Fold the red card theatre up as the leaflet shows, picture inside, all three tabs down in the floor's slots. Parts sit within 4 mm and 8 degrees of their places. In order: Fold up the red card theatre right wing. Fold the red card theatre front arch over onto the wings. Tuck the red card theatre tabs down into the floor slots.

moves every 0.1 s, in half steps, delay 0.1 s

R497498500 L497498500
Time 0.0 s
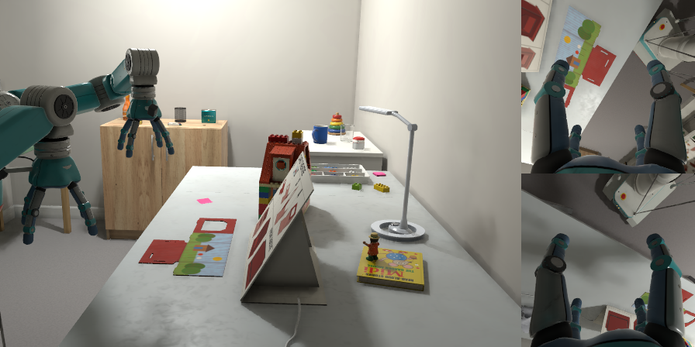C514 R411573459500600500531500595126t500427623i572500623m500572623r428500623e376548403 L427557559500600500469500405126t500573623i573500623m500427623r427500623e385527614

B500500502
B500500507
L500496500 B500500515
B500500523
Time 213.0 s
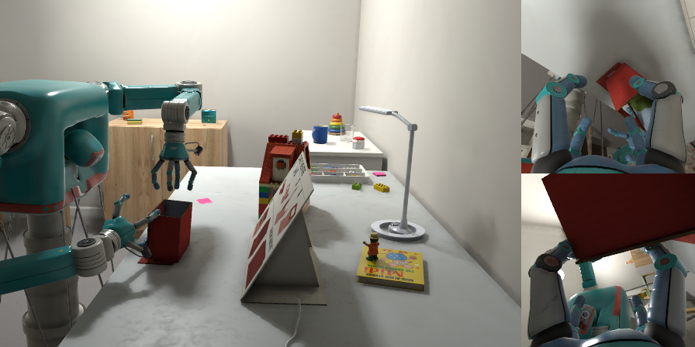C514 R420603555524491597411537526113t500437623i563500623m500563623r437500623e339610480 L438592596499598480600501498080t500546623i546500623m500453623r453500623e437533678

L502510490504500498500
L504512492
Rt500501500 L504514492
L502514496
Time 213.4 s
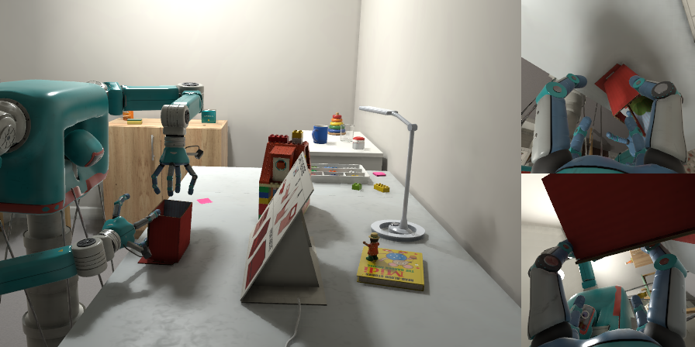C514 R420603555524491597411537526113t500437623i563500623m500563623r437500623e339610480 L439595594500598483600500497080t500546623i546500623m500453623r453500623e439535675

L500514496
L500514496
L500516498
L500514500
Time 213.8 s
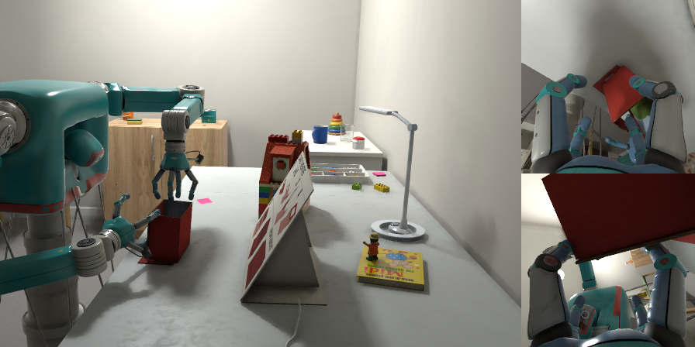C514 R420603555524491597411537526113t500437623i563500623m500563623r437500623e339610480 L439599593500598483600500497080t500546623i546500623m500453623r453500623e439537674

L500512498
hold
hold
L498498500
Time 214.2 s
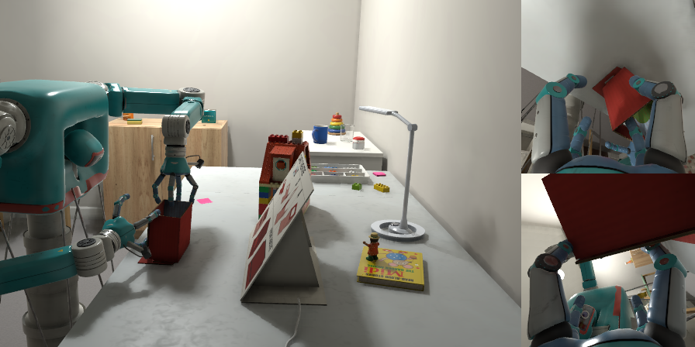C514 R420603555524491597411537526113t500437623i563500623m500563623r437500623e339610480 L439601593500598483600500497080t500546623i546500623m500453623r453500623e439538674

Ri500500501
hold
L500498502
L500498504
R502498498 L500498504
Ri500500499 L500498504
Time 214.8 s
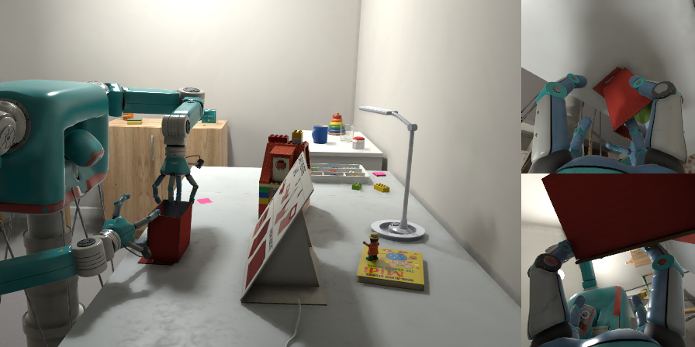C514 R421603555524491597411537526113t500437623i564500624m500563623r437500623e339610480 L439601593500598483600500497080t500546623i546500623m500453623r453500623e439538674

L500498504
Ri500500499 L500498504
L500498504
R502500500 L500500504
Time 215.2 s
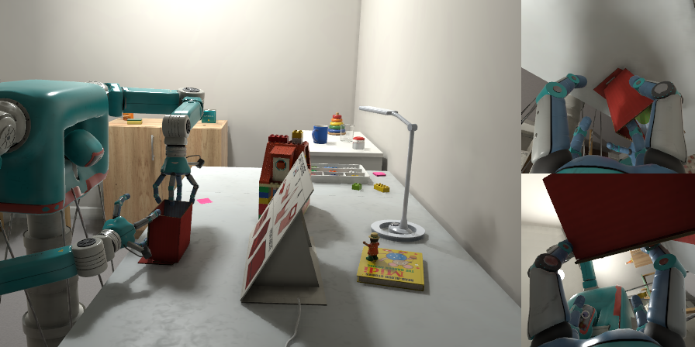C514 R421603555524491597411537526113t500437623i563500623m500563623r437500623e339610480 L439601594500598482600500497080t500546623i546500623m500453623r453500623e438538675

L500500504
L500500504
L500498504
L500498504
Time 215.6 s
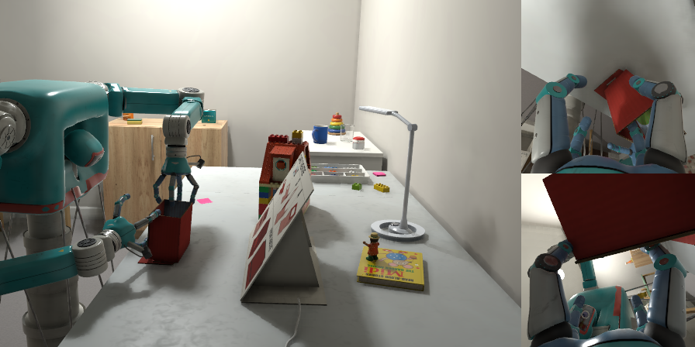C514 R421603555524491597411537526113t500437623i563500623m500563623r437500623e339610480 L439602595500598482600500497080t500546623i546500623m500453623r452500623e438538676

Lr502500500
Lr503500501
Ri501500500
hold
Lr503500500
L500498502
Lr504500500
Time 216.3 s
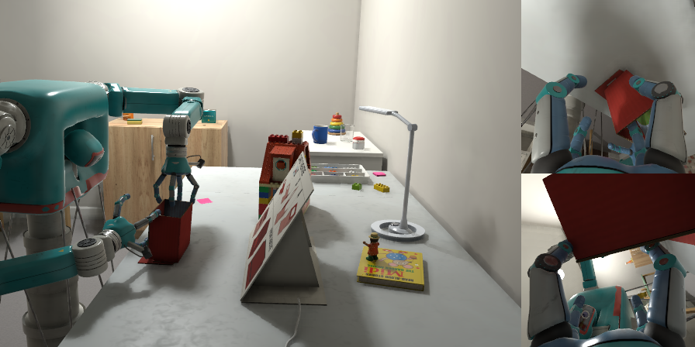C514 R421603555524491597411537526113t500437623i563500623m500563623r437500623e339610480 L439602595500598482600500497080t500546623i546500623m500453623r452500624e438538676

Ri502500499 L498498502
L498498502
L500498502
Ri501500500 L500500502
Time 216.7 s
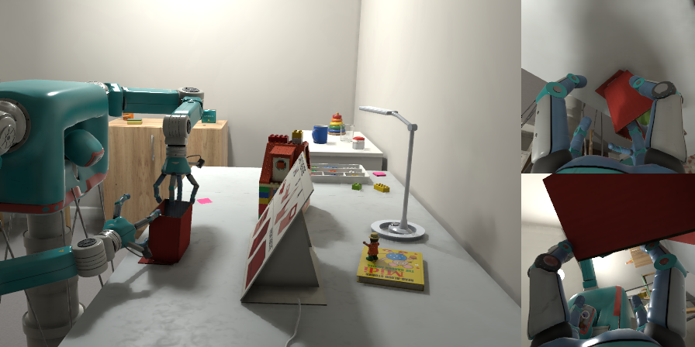C514 R421603555524491597411537526113t500437623i563500623m500563623r437500623e339610480 L439602596500598482600500497080t500546623i546500623m500453623r454500624e438538676

R500500498500500500500 Lr502500499
L498498502
R500500500500500500500
R498502500500500498500 L498498500
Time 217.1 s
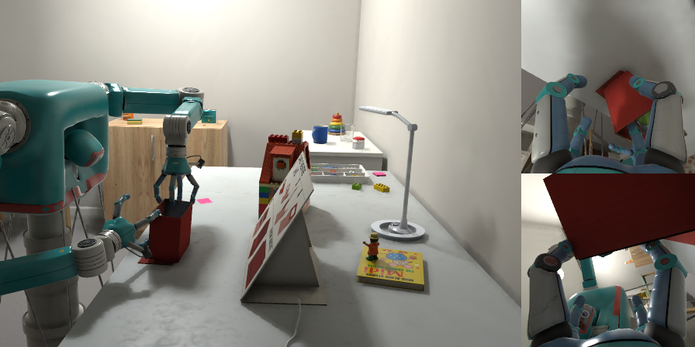C514 R421603555524491597411538526113t500437623i564500623m500563623r437500623e339610480 L439602596500598482600500497080t500546623i546500623m500453623r454500623e438539677

L496498500
R498502498500500498500 L494498500r501500500
R496502500500500498500t500501500e492502510 L496500500r499500500
R496502500500500498500 L496500500
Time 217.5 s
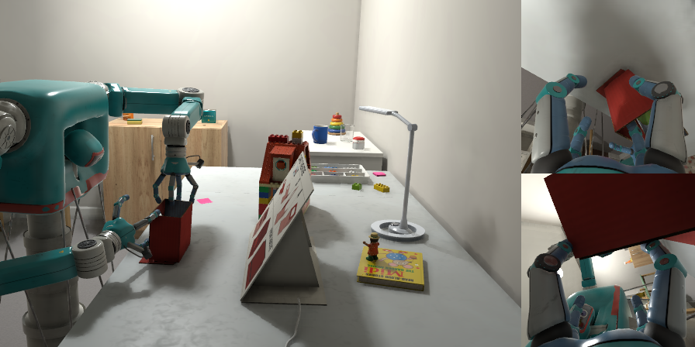C514 R420604555524490597412540526113t500436623i564500623m500563623r437500623e339611481 L438602596500598483600500498080t500546623i546500623m500453623r455500623e438539677

R496502500 L496500500
R496502500500500498500i499500500 L496500500
R496502500t500503501i499500500
R498502500t500504501
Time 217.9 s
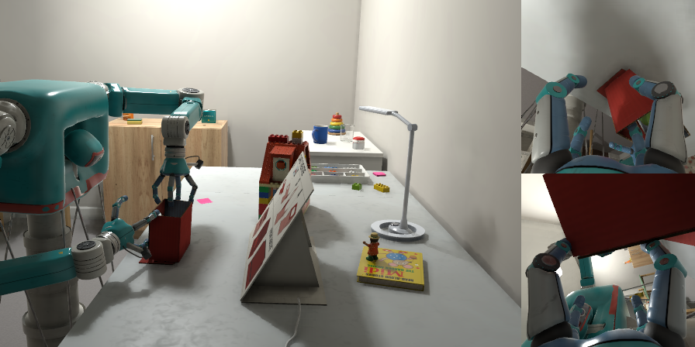C514 R420604555524490597413542526115t500434622i563500623m500563623r437500623e338611482 L438603596500598483600500497080t500546623i546500623m500453623r454500623e438539677

R498502500500500500500
Rt500506502i501500500
hold
Rt500507502
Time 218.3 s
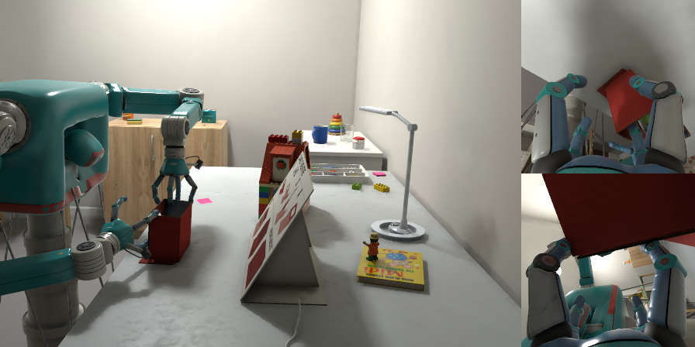C514 R420604555523490597413543526115t500434623i563500623m500563623r437500623e338611482 L438603596500598483600500497080t500546623i546500623m500453623r454500623e438539677

hold
Rt500507501
Rt500507501 L504498500
R500500498t500507501 L508498498
R500500498500500504500t500507501 L514498496
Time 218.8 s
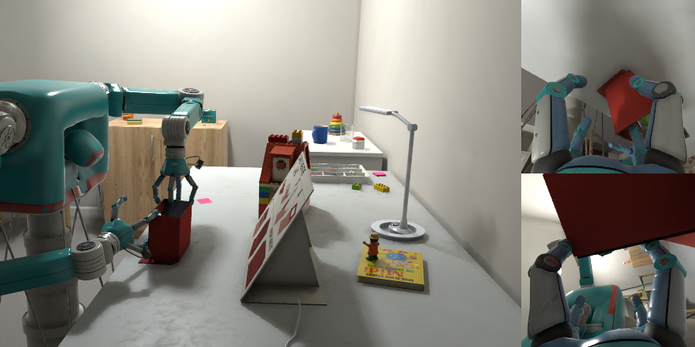C514 R420604555523490597413543526113t500436623i563500623m500563623r437500623e338611482 L439603596500598483600500497080t500546623i546500623m500453623r454500623e438539677

R500500500 L520496494
R500500500500500504500 L522496492
R502500500 L520498488
R502498500500500504500 L522498486
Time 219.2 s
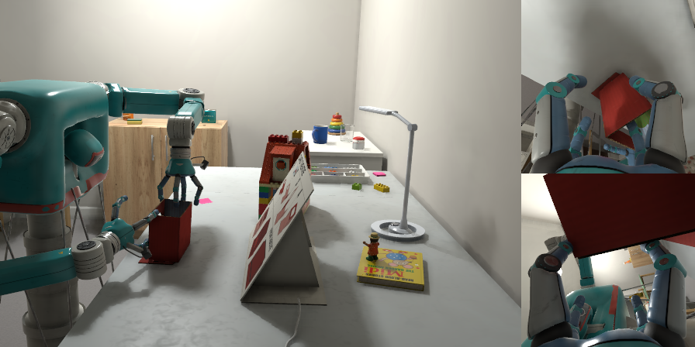C514 R420604555523490597413542526112t500437623i563500623m500563623r437500623e338611482 L443603594500598483600500497080t500546623i546500623m500453623r454500623e438539675

L522498486
L518496486
R500498500500502504500 L514496488
Rt500504500 L512498490
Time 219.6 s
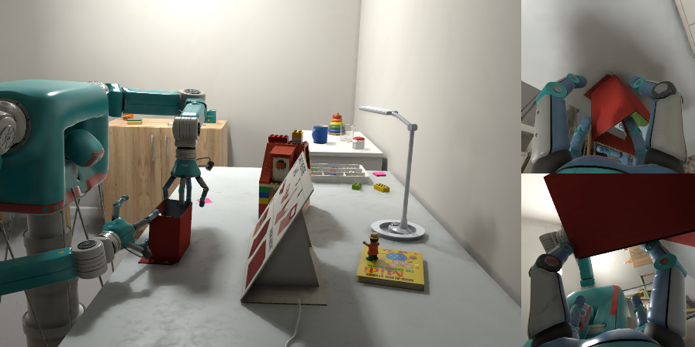C514 R420604555524490597412541526111t500438624i563500623m500563623r437500623e339611482 L447602591500598483600500497080t500546623i546500623m500453623r454500623e440539672

Rt500503500 L508498492
L504498494
Rt500502500 L500496494
hold
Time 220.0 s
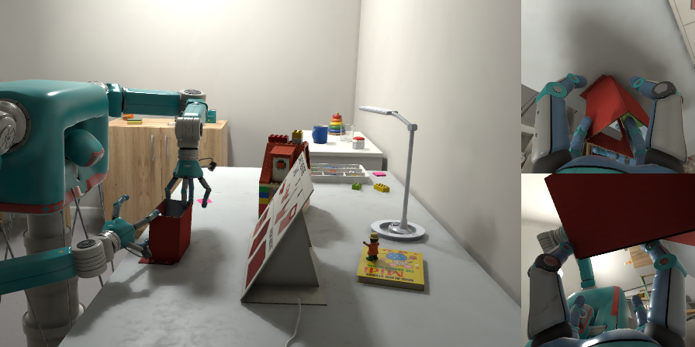C514 R420604555524490596412540526111t500438623i563500623m500563623r437500623e338611482 L448602589500598483600500497080t500546623i546500623m500453623r454500623e440540670

L498498498
Rt500502501i499500500 L498498498
L500498496
Rt500501501 L500498496
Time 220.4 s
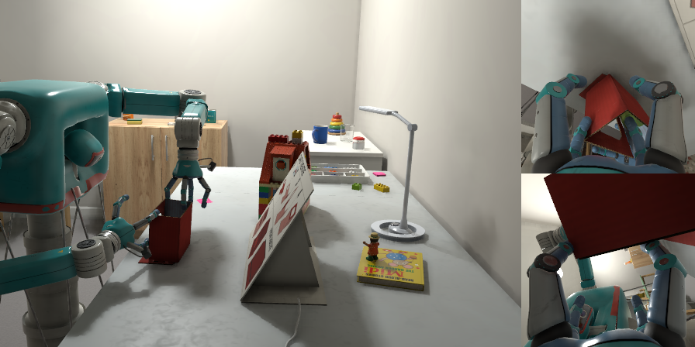C514 R420604555524490596412540526112t500438623i563500623m500563623r437500623e338611482 L448602589500598483600500497080t500546623i546500623m500453623r454500623e441540669

L498500498
L498500498
Ri501500500
hold
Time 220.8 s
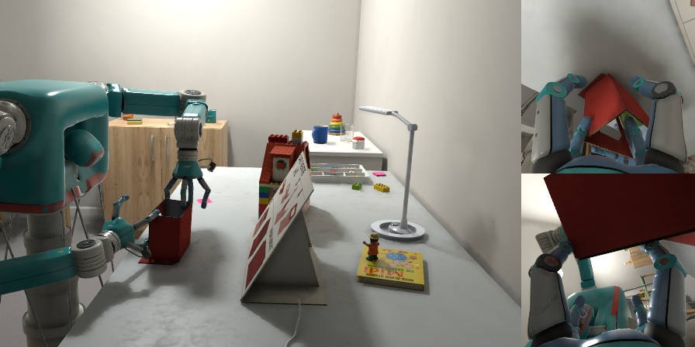C514 R420604555524490596412540526113t500437623i563500623m500563623r437500623e338611482 L448603588500598483600500497079t500546623i546500623m500454623r454500623e441540669

L500496498
hold
hold
hold
Rt500501500
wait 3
L498498498m500499501
Ri501500500
hold
hold
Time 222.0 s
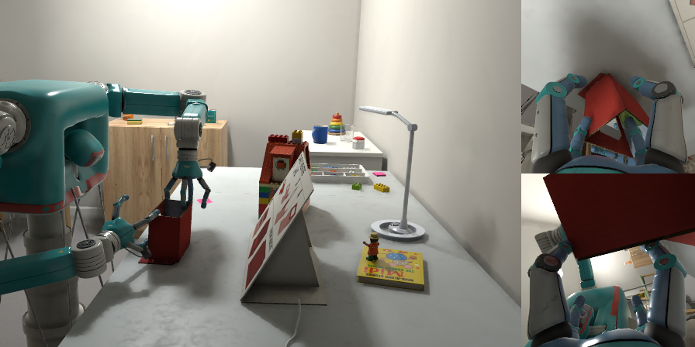C514 R420604555524490596412540526113t500437623i563500623m500563623r437500623e338611482 L448603588500598483600500497080t500546623i546500623m500453624r454500623e441540668

Lm500500499
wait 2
R500500498
R500502498500500500500 L498498498
R500502500500500498500
R500502500
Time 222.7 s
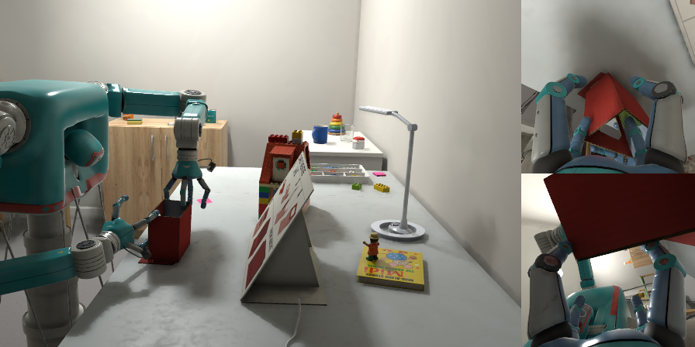C514 R420604555524490597413541526113t500437623i564500623m500563623r437500623e338611482 L448603587500598483600500497080t500546623i546500623m500453623r454500623e441540668

L498498500
R500502500500500500500
R498502500500500498500 L496498500
R498502498
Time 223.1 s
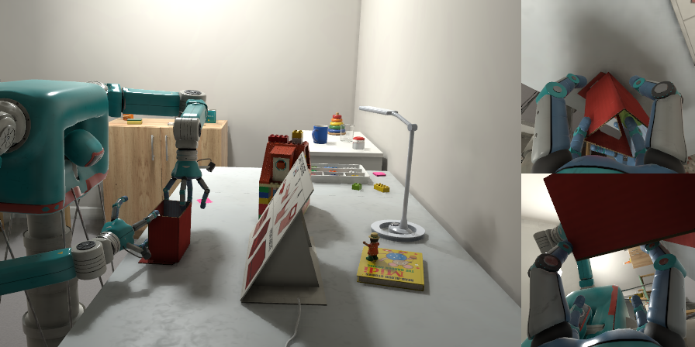C514 R420605555524490597413542526113t500437623i564500623m500563623r437500623e338611482 L448603587500598483600500497080t500546623i546500623m500453623r454500623e441540668

R498502498500500498500 L496498500
R498502500 L496500500
R498502500500500498500
R498502500i499500500 L496498500
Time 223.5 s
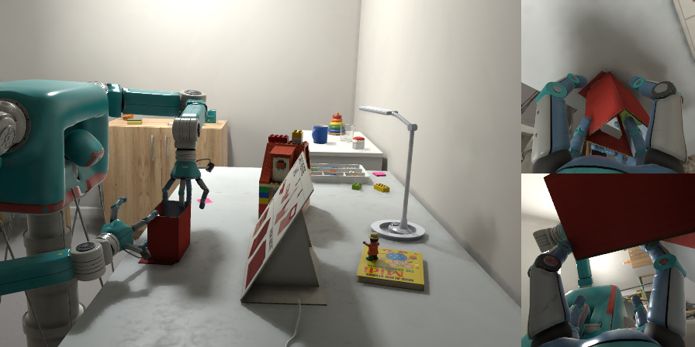C514 R419605555524489597414544526113t500436623i563500623m500563623r437500623e337611482 L447603587500598483600500497080t500546623i546500623m500453623r454500623e441540668

R498502500t500502500
R498502500500500500500 L496498502
R498502500500500498500t500503500
R498502500t500504501i501500500 L496498500
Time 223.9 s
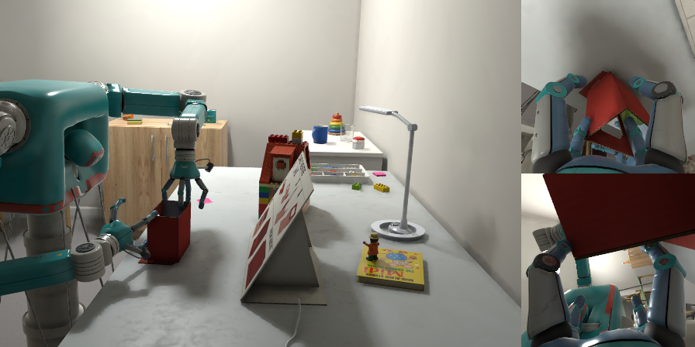C514 R419605555523489597415546526115t500435622i562500623m500563623r437500623e337611483 L446603588500598482600500497080t500546623i546500623m500453623r454500623e441540668

R498502498
R498502498500500500500t500505501
L498498500
Rt500506501
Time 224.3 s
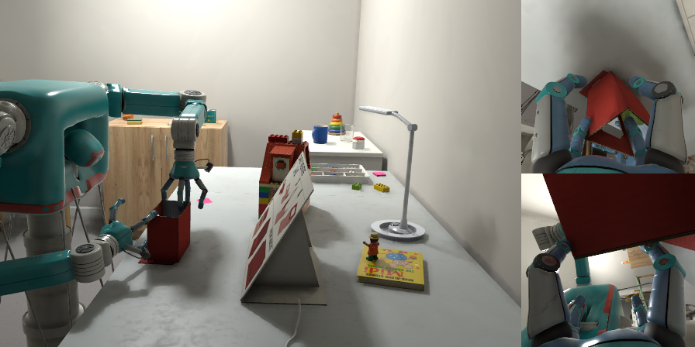C514 R419606555523489597415547525114t500435623i563500623m500563623r437500623e337611483 L446603588500598483600500497080t500546623i546500623m500453623r454500623e441540668

hold
Rt500506501
Ri501500499
R498502500
Rt500506501
R498504500t500506502
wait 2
R500504500t500507502i500500501
hold
Rt500508501
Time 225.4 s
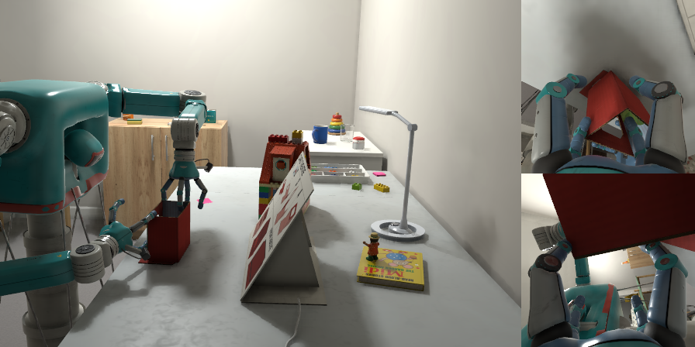C514 R418606555523489597416547526114t500436623i563500624m500563623r437500623e337611483 L446603588500598483600500497080t500546623i546500623m500453623r454500623e441540668

R500506500
hold
R500506502t500508501
Rt500508501
Ri500500499
Rt500508501
Rt500508501
Ri501500500
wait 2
R500506500
R500508500t500508502
Ri501500500
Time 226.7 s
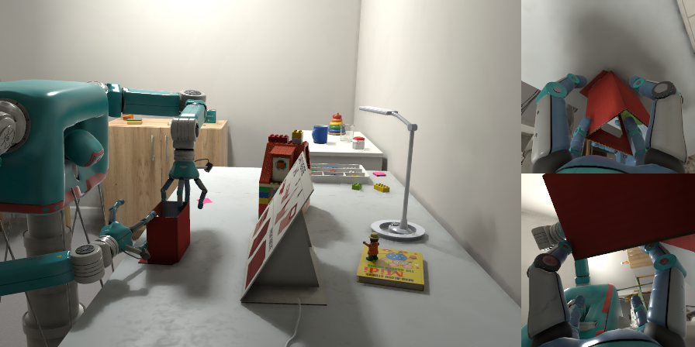C514 R418606556523489597416548526113t500437623i563500623m500563623r437500623e337611483 L446603588500598483600500497080t500546623i546500623m500453623r454500623e441540668

hold
R502510498i502500500
hold
R502510500
hold
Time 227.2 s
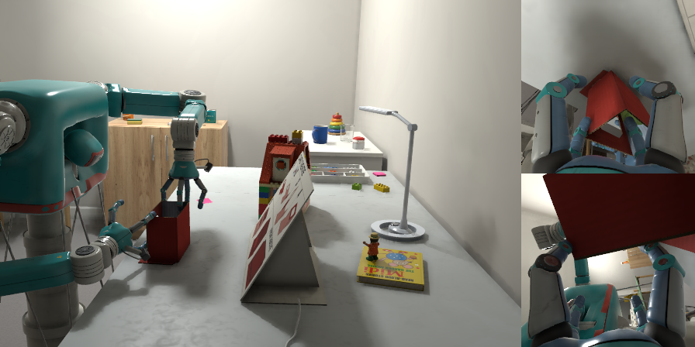C514 R418607555523488597416549526113t500436623i562500624m500563623r437500623e337611483 L446603588500598483600500497080t500546623i546500623m500453623r454500623e441540668

Ri503500499
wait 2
R502508500t500509501
R500506500i504500499
R502504500
R502502500
R502500498i503500499
R502498498
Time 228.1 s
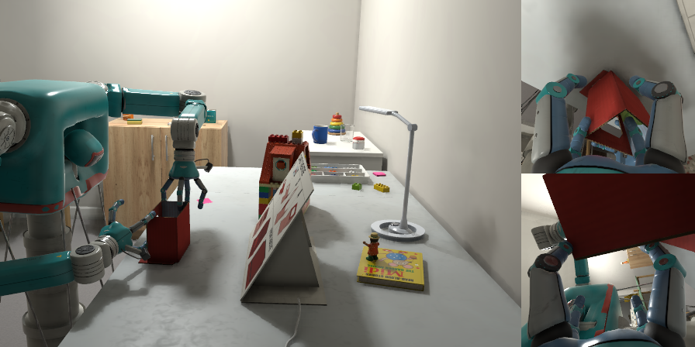C514 R418606556523489597416548526112t500438623i563500623m500563623r437500623e337611483 L446603588500598483600500497080t500546623i546500623m500453623r454500623e441540668

R500496498t500507501
R500496500t500506501
R500494500t500504501
R498494500
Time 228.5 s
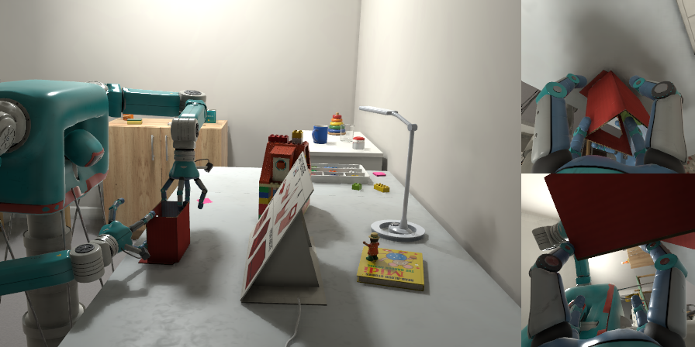C514 R418606555523489597415546526109t500440624i565500623m500563623r437500623e337611483 L446603588500598483600500497080t500546623i546500623m500453623r454500623e441540668

R498492500t500502501
R496490500t500500501
Rt500497500i498500501
Rt500495499
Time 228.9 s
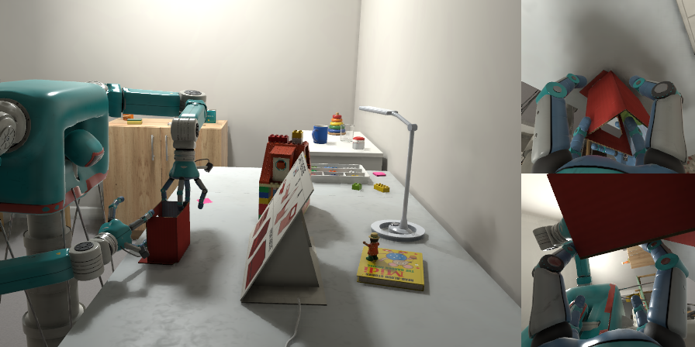C514 R418604555523489597415546526107t500442625i565500622m500563623r437500623e336610482 L446603588500598483600500497080t500546623i546500623m500453623r454500623e441540668

hold
Rt500497499
L498496500
R498496492 L498488502
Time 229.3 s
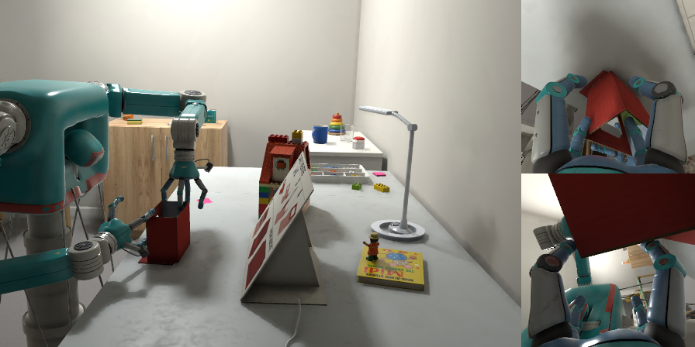C514 R418604555523489597415546526112t500437624i564500623m500563623r437500623e336610482 L446603588500598483600500497080t500546623i546500623m500453623r454500623e441540668

R496494484 L498480504
R496492478 L500478504
R498492478 L500476506
R498492478 L498476508
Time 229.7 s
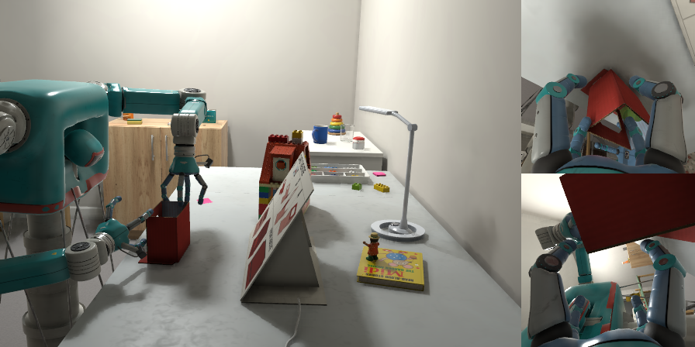C514 R417603551523489597415546526112t500437624i563500623m500563623r437500623e335609480 L446599589500598482600500497080t500546623i546500623m500453623r454500623e440538670

R498492476 L496476510
R498492474 L498476510
R500490476 L498478510e496480512
R500492486 L500486508
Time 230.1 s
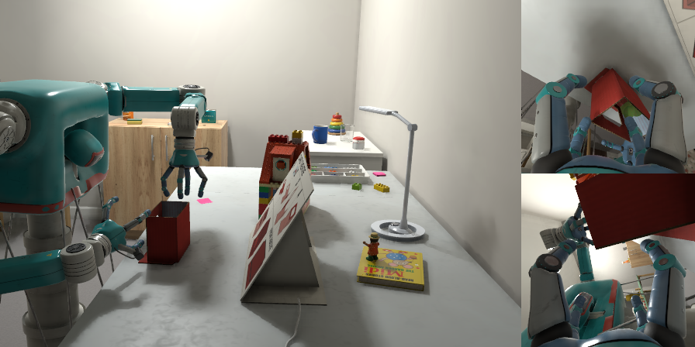C514 R417602546523489597415546526112t500437624i563500623m500563623r437500623e334608477 L446594591500598482600500497080t500546623i546500623m500453623r454500623e440534672

hold
L498498500
hold
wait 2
R498494488t500491500i508500500m500509500r491500500 L498488508t500508500i508500500m500492500r491500500
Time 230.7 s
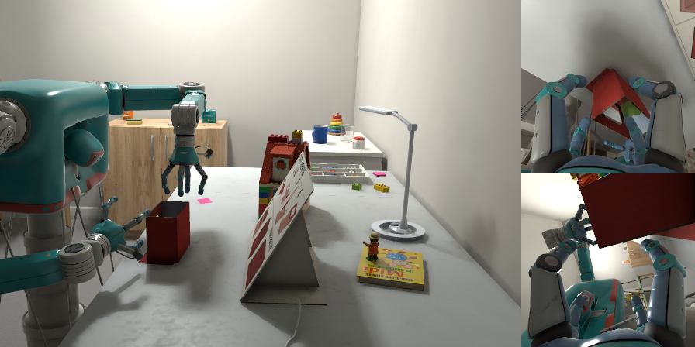C514 R417601545523489597415546526112t500437624i563500623m500563623r437500623e334607477 L446593591500598483600500497080t500546623i546500623m500453623r454500623e440533672

R498490478t500490500i509500500m500510500r490500500 L496480516t500517500i517500500m500484500r483500500
R500488476 L498478520t500525500i524500500m500476500r476500500
R502486478 L500480520t500517501i520500500m500480500r480500500
R504486478 L500480520t500509500
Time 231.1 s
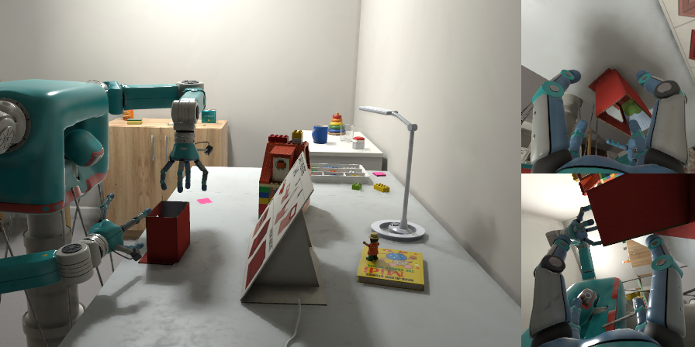C514 R417600541523489597415546526126t500427623i572500623m500573623r427500623e334606474 L446590595500598482600500497118t500566624i565500624m500435624r435500623e438531676

R504486478 L500482522t500504500
R506486478 L502482526
R506484478 L501484528
R506484478 L501486528
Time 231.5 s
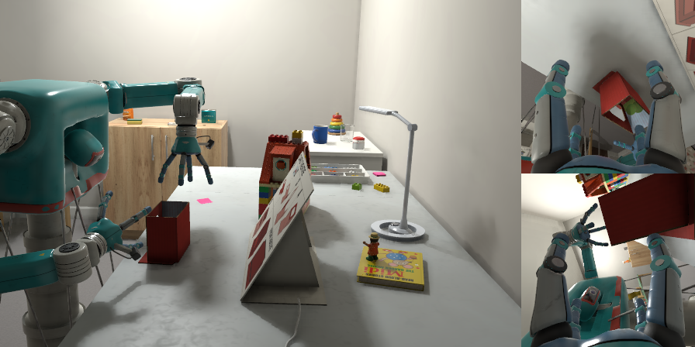C514 R418597536523489597415546526126t500427623i573500623m500573623r427500623e335605471 L446586600500598482600500497126t500573624i573500623m500427623r427500623e436529681

R506484480 L501486528
R508486482e506502498 L501488528
R508486482e506502498 L499490528
R506484484e506498492 L499490530
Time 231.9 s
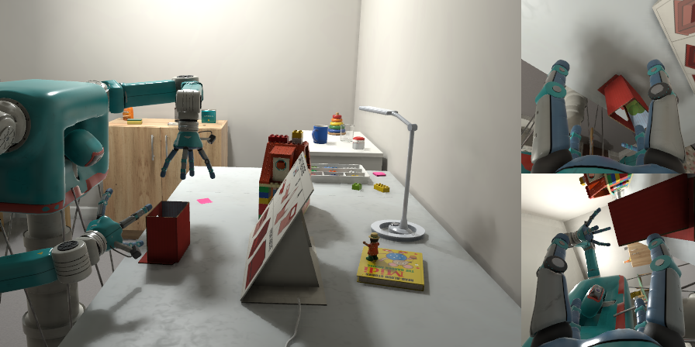C514 R420594532523489597415546526126t500427623i573500623m500573623r427500623e336605469 L447584606500598482600500497126t500573624i573500623m500427623r427500623e432528687

R506484484 L501490530
R508486484 L501494530
R508486486 L501496528
R508486488 L498496526
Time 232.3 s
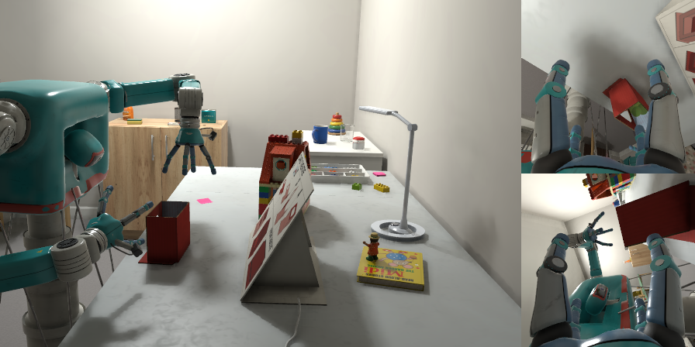C514 R422592528523489597415546526126t500427623i573500623m500573623r427500623e338604467 L447583613500598482600500498126t500573624i573500623m500427623r427500623e428527693

R506488490 L498496526
R506490490 L498496524
R506490492 L498496520
hold
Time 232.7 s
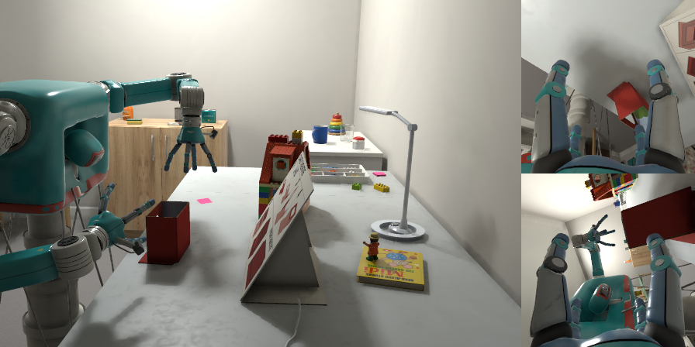C514 R423589526523489597415546526126t500427623i573500623m500573623r427500623e339603465 L447583618500598482600500497126t500573624i573500623m500427623r427500623e425526697

R500496498 L500498504
hold
L498498500
hold
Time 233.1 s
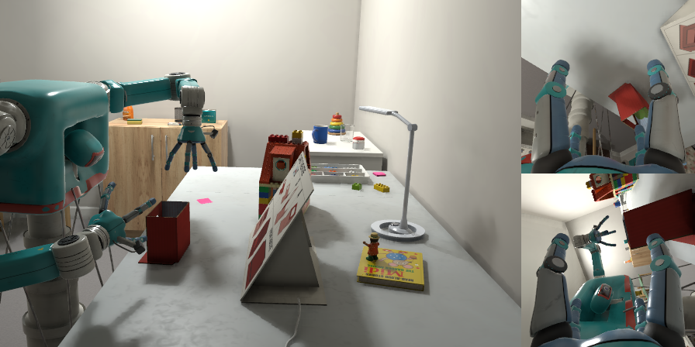C514 R423589525523489597415546526126t500427623i573500623m500573623r427500623e339603465 L447583619500598482600500497126t500573624i573500623m500427623r427500623e425526697

hold
hold
hold
hold
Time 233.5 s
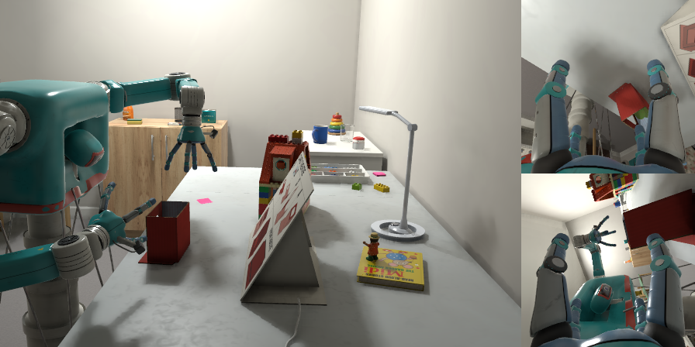C514 R423589525523489597415546526126t500427623i573500623m500573623r427500623e339603465 L447583619500598483600500497126t500573624i573500623m500427623r427500623e425526697

hold
hold
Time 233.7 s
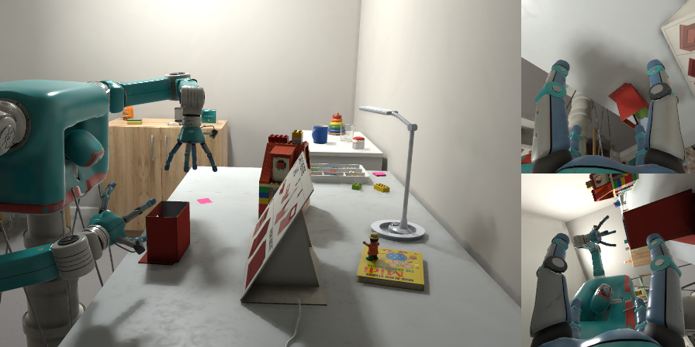C514 R423589525523489597415546526126t500427623i573500623m500573623r427500623e339603465 L447583619500598483600500497126t500573624i573500623m500427623r427500623e425526697

hold
hold
hold
hold
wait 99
done
